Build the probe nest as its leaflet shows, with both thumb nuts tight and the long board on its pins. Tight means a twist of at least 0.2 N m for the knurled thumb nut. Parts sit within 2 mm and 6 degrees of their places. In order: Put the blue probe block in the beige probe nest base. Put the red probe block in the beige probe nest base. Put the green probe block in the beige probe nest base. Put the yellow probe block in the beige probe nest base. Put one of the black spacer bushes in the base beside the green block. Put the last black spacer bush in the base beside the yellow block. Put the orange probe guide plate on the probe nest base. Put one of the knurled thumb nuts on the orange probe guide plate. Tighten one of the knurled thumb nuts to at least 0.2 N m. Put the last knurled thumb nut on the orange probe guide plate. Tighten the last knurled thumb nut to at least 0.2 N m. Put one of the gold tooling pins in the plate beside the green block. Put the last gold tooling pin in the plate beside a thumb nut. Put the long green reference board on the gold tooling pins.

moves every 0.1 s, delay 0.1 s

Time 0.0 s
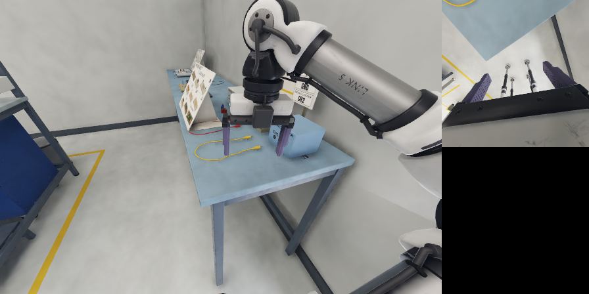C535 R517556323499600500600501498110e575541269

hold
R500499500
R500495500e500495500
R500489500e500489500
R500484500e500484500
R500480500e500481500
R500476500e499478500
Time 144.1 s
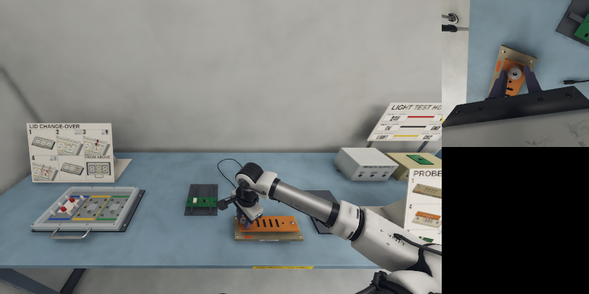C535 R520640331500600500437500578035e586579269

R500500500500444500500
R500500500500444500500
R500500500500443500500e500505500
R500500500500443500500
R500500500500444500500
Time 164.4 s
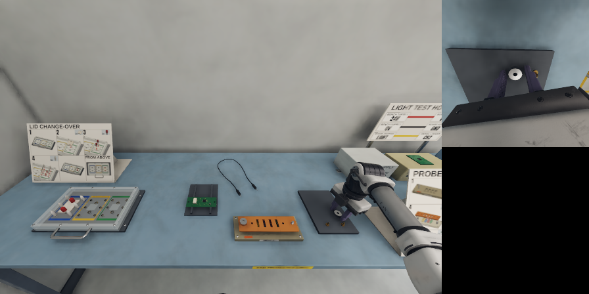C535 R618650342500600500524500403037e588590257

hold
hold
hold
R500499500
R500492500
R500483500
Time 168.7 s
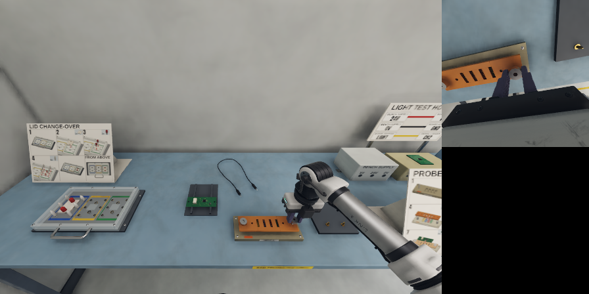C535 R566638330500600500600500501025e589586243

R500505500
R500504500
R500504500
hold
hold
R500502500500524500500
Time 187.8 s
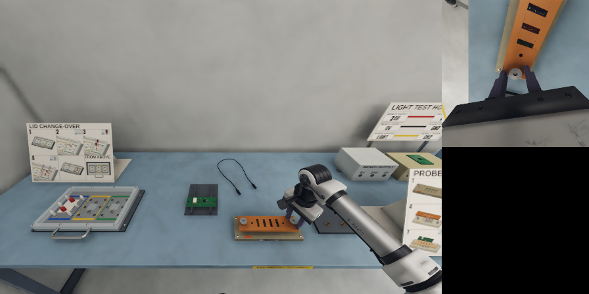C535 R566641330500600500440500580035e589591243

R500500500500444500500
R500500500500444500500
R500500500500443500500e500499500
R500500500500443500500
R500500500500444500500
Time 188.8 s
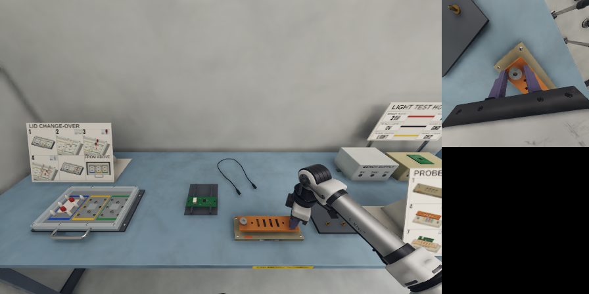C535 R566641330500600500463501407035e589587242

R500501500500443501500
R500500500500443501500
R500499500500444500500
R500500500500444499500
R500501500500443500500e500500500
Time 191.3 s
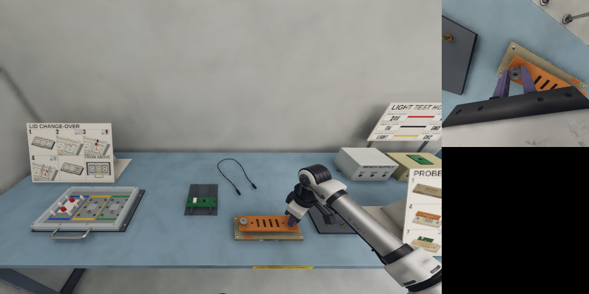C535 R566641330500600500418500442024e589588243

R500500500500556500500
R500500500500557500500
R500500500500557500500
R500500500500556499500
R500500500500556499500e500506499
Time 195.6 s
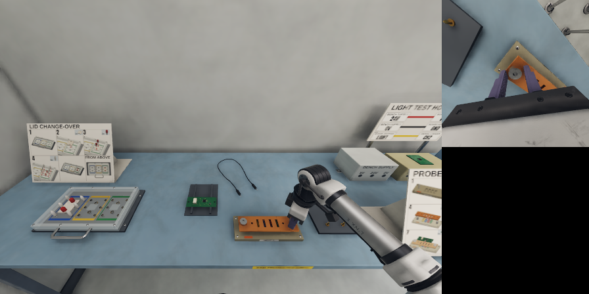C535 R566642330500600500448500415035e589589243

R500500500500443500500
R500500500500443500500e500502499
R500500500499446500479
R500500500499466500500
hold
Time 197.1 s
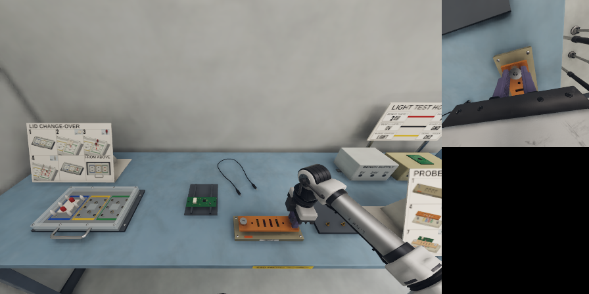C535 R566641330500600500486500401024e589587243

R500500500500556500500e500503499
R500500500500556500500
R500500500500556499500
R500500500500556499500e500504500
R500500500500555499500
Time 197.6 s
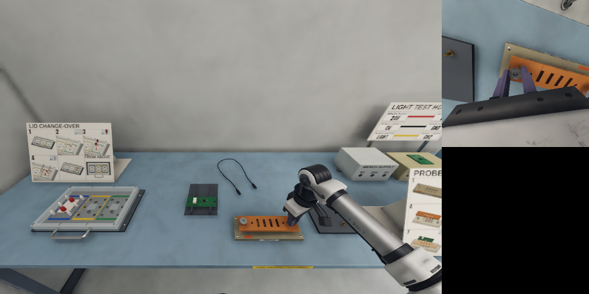C535 R566641330500600500407500462024e589588243

R500500500500555500500
R500500500501556499500
R500500500500556499500e500504499
R500500500500556500500
R500500500500552500500
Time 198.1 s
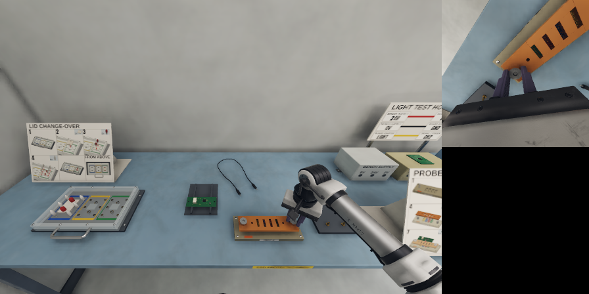C535 R566641330500600500420500561024e589590243

R500500500500533500500
R500500500500513500500
hold
hold
R500500500500501500515
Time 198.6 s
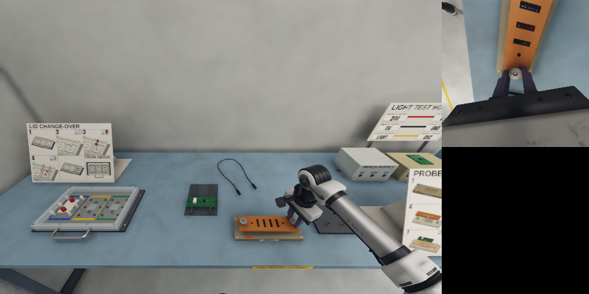C535 R566641330500600500459500591025e589591243

R500500500500501500510
hold
hold
hold
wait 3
R500491500
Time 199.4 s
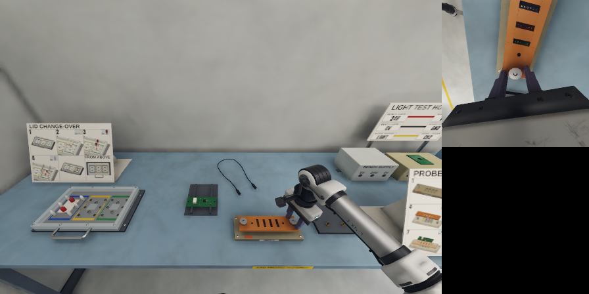C535 R566641330500600500459500591035e589591243

R502481500500499500483
R509477500500496500500
R519480501500492500500
R534489502500485500500
R547498503500479500500e500499495
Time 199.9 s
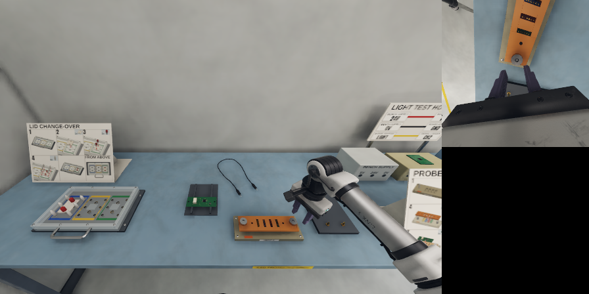C535 R572632330500600500451500587033e589586242

R557502503500475500500e500501498
R562503503500473499500e500501502
R560502503500473499500
R555503503500475499500
R547504503500479499500
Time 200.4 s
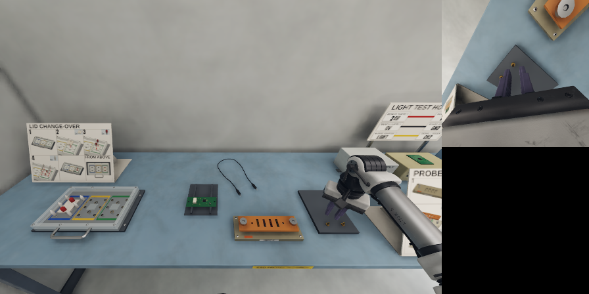C535 R602633331499600500417500556018e589586243

R537505503500484499500
R524511502500489500500
R512516501501494500500
R504515501
R501511500
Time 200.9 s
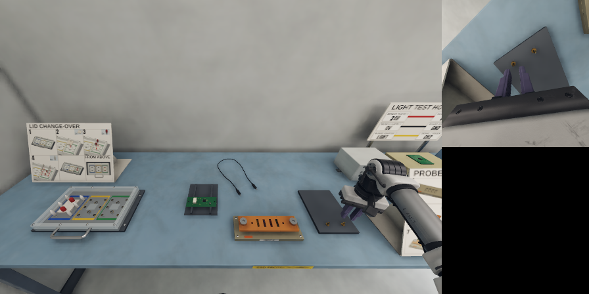C535 R616639332499600500407499536018e589586247

R500507500500500499500
R500504500
hold
R500501500
hold
hold
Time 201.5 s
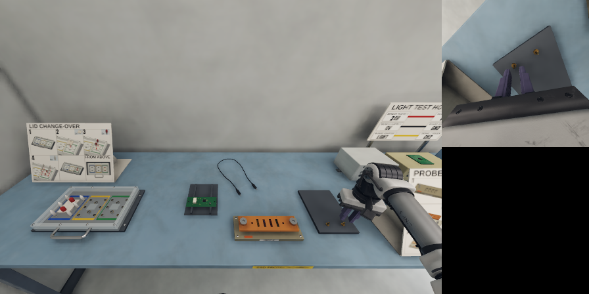C535 R617641332500600500407500536018e589588246

hold
R501505499
R503511499
R503514499
R501514499
R500511500
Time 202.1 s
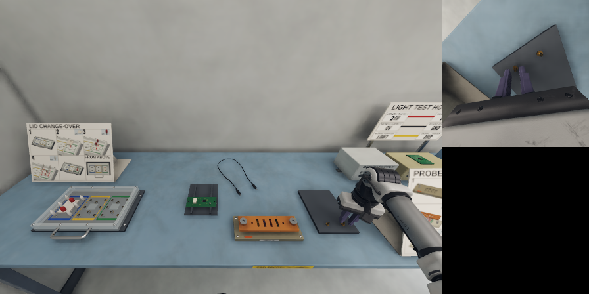C535 R617646332500600500407500536018e589590246

R500507500
R500504500
hold
hold
R500499500500500500482
hold
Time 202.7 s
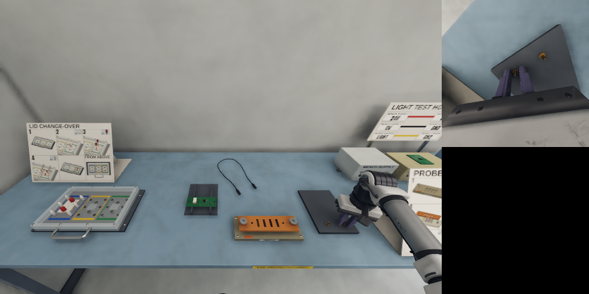C535 R618649332500600500407500536018e589592246

hold
hold
hold
hold
hold
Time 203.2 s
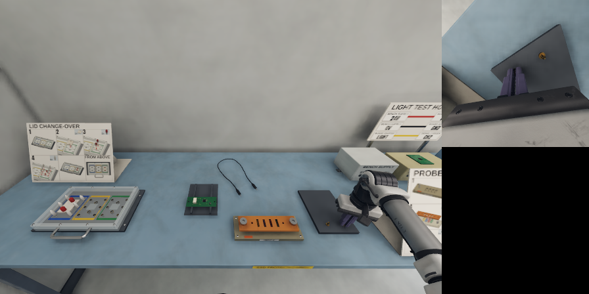C535 R618649332500600500407500536004e589592246

hold
R500491500
R500480500
R500472500
R500470500
R500476500
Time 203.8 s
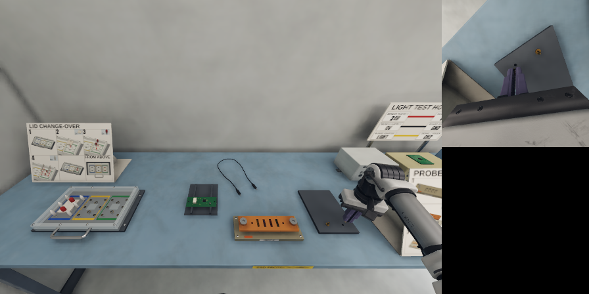C535 R618640332500600500407500536004e589588246

R500484500
R500493500
hold
hold
R492500500500495500500
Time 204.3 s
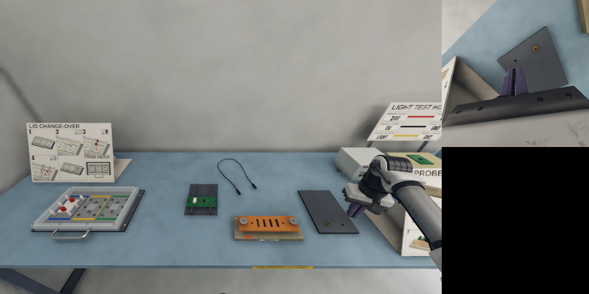C535 R618634332500600500407500536004e589584246

R483499500500489500500
R471498499499480500500
R460498498499473501500
R450498498500467501500
R444497498500463501500
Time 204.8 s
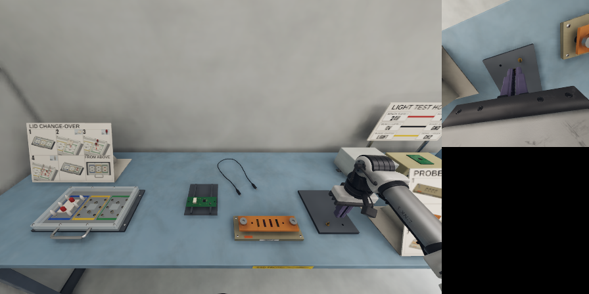C535 R603633331500600500400500503004e589584243

R442497498500461501500
R442497498499461501500e500507502
R444497498499463501500
R448498498500465501500
R455498498500470501500
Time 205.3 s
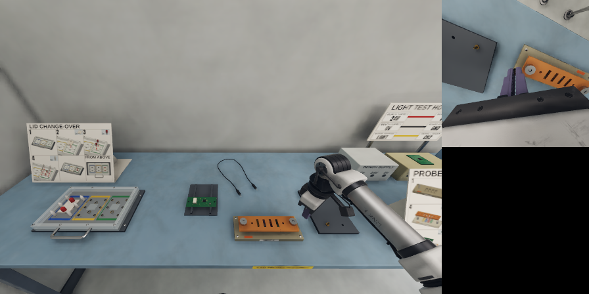C535 R573632330500600500422500437004e589585242

R463498499500476501500
R474502499500483500500
R483506499500488500500
R491508500
R497507500
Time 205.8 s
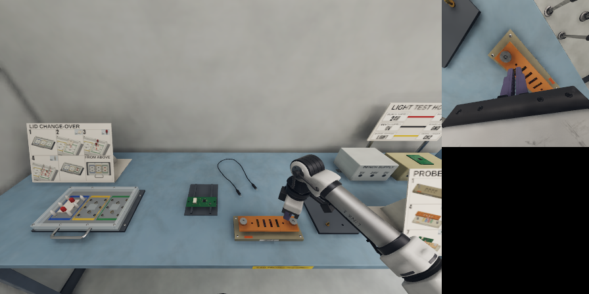C535 R557633330500600500450500414004e589586246

R500506500
R500504500500500500500
hold
hold
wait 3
R499505501
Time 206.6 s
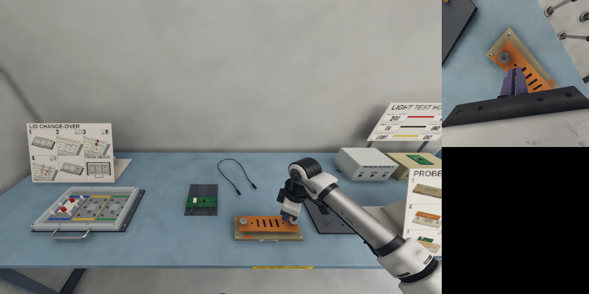C535 R557635330500600500450500414004e589587246

R498509502
R499509501
R501506500
R502505499
R501505499
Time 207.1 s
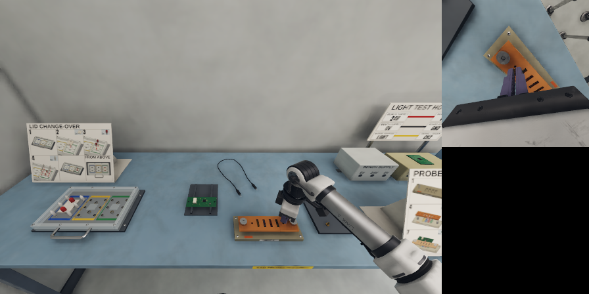C535 R557638330500600500450500414004e589589246

R500505499
R500504500
R500505500
R500505500
hold
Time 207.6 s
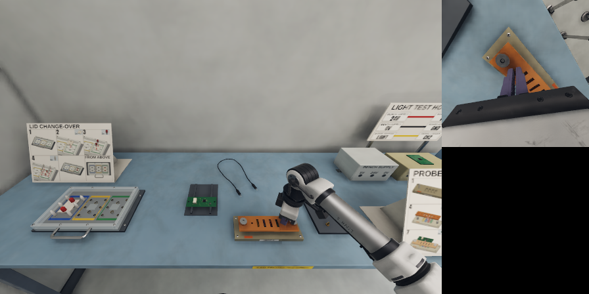C535 R557641330500600500450500414005e589590246

R500502500
hold
hold
R500502500499500500514
R500502500499500500509
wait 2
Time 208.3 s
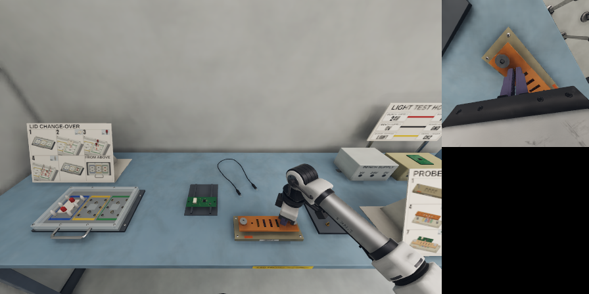C535 R557641330500600500450500414007e589590246

hold
hold
hold
hold
R500491500
R501482500500500500504
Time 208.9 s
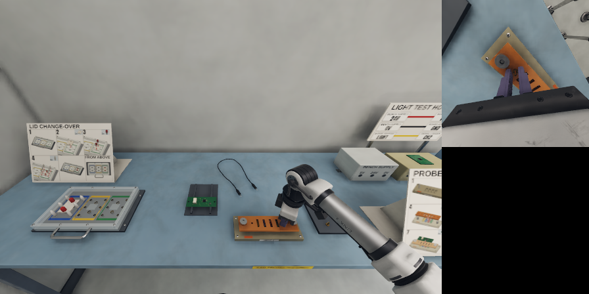C535 R557641330500600499450499414014e589590246

R506476500e500491501
R513476501
R527486502
R540497502
R552502503
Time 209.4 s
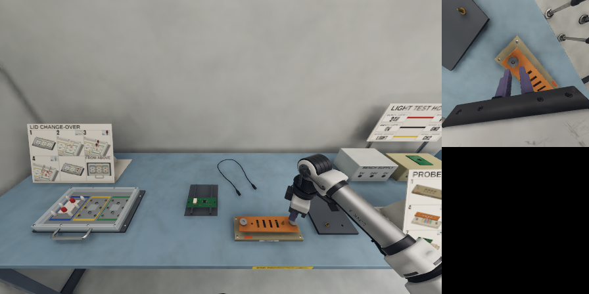C535 R566632331500600499450499414018e589587245

R558504503
R558505503
R554505503e500504500
R545505502e500505502
R535507502e500503503
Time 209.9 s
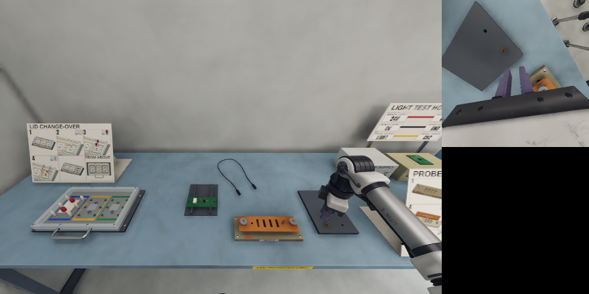C535 R595634332499600499449499414018e589586242

R521512502
R510517501
R503514500
R501510500
R499506500
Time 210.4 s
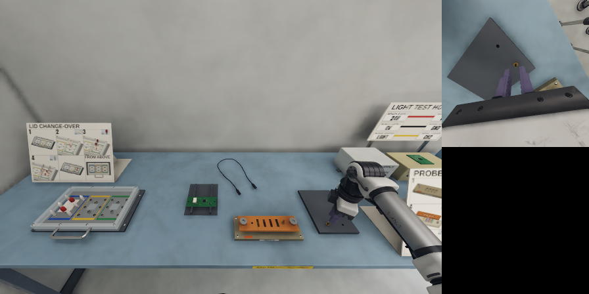C535 R603640332500600499450499414018e589588243

R499503500
R500501500
hold
hold
hold
R500506500
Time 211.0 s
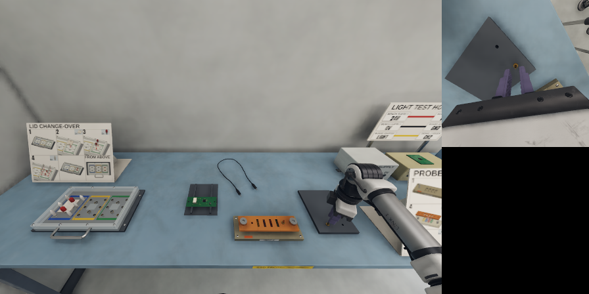C535 R603641332500600499450499414018e589589243

R500511500
R500514499
R500515499
R500512500501500500500
R500507500
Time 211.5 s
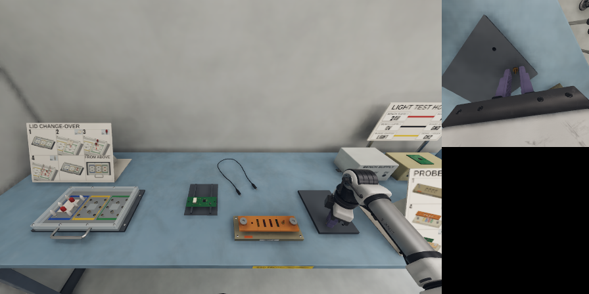C535 R603648332500600500450499414018e588592243

R500503500
hold
hold
R500500500500500500482
hold
hold
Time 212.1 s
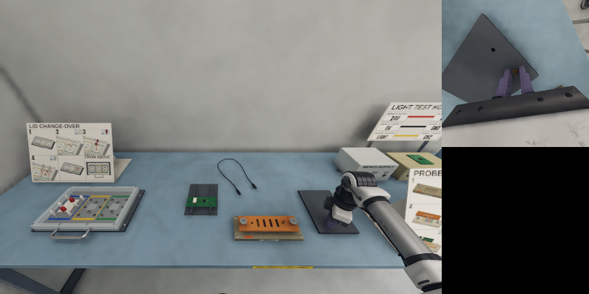C535 R603649332500600500449500414017e588593243

hold
hold
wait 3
R500490500
R500480500
R500472500
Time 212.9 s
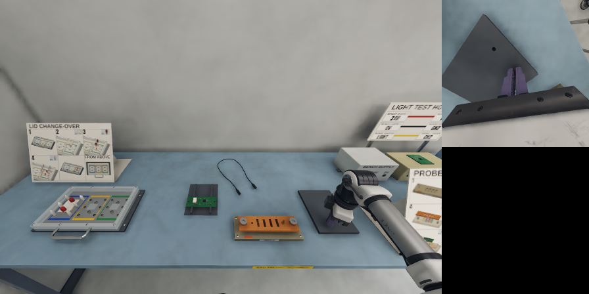C535 R603646332500600500449500414005e588592242

R500470500
R500476500
R500486500
R500493500
hold
